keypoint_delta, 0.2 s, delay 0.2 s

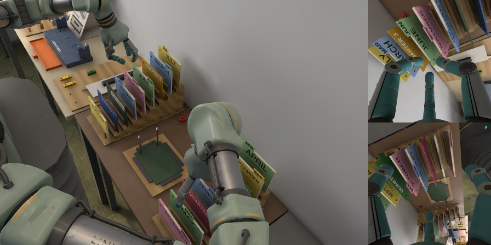R 77 624 393, 1 99 13, -97 -2 24, 138, tips 0 -77 146, 67 39 146, -67 39 146. L -162 619 881, 29 94 15, -81 33 -48, 27, tips 0 22 147, 18 -11 146, -19 -11 147. Base. Camera 870, 4 73 68, 100 -5 0

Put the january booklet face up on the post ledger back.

R501489497498498505498506431i500500500m500500500 L503515486444502469452524483t500501500i500500500m500500500 B500500500
